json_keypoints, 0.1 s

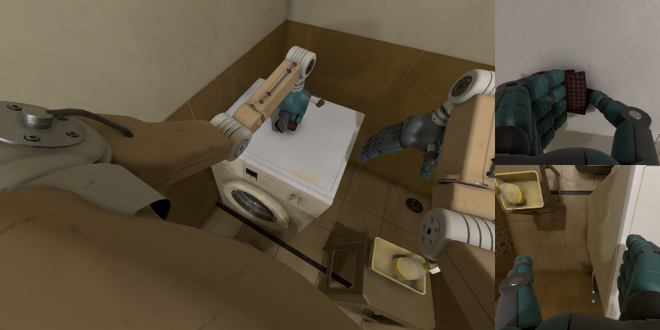R 639 -214 949, 0 0 -100, 1 100 0, 156, tips 0 -96 181, 43 93 184, 14 93 184, -14 93 184, -43 93 184. L 671 193 899, 11 1 -99, -99 -4 -11, 42, tips 0 35 180, 43 -32 184, 14 -32 184, -14 -32 184, -43 -32 184. Camera 84 36 1454, 46 28 -84, 52 -85 0
{"right": {"points": [638.9, -214.1, 1069.5, 638.1, -302.6, 949.7, 639.6, -126.2, 949.2], "thumb": [0.0, -95.9, 180.6], "index": [42.7, 92.9, 183.7], "middle": [14.2, 92.9, 183.7], "ring": [-14.2, 92.9, 183.7], "little": [-42.7, 92.9, 183.7]}, "left": {"points": [657.8, 192.3, 1018.2, 640.3, 191.7, 895.5, 701.7, 194.4, 902.4], "thumb": [0.0, 35.4, 180.2], "index": [42.7, -32.3, 183.6], "middle": [14.2, -32.3, 183.6], "ring": [-14.2, -32.3, 183.6], "little": [-42.7, -32.3, 183.6]}}

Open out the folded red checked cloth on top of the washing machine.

{"right": {"points": [639.2, -214.1, 1069.2, 638.3, -302.6, 949.5, 639.8, -126.2, 949.0], "thumb": [0.0, -95.8, 180.6], "index": [42.7, 92.8, 183.7], "middle": [14.2, 92.8, 183.7], "ring": [-14.2, 92.8, 183.7], "little": [-42.7, 92.8, 183.7]}, "left": {"points": [658.0, 192.2, 1018.2, 645.3, 191.7, 896.0, 697.0, 194.0, 901.7], "thumb": [0.0, 30.4, 180.2], "index": [42.7, -27.3, 183.6], "middle": [14.2, -27.3, 183.6], "ring": [-14.2, -27.3, 183.6], "little": [-42.7, -27.3, 183.6]}}
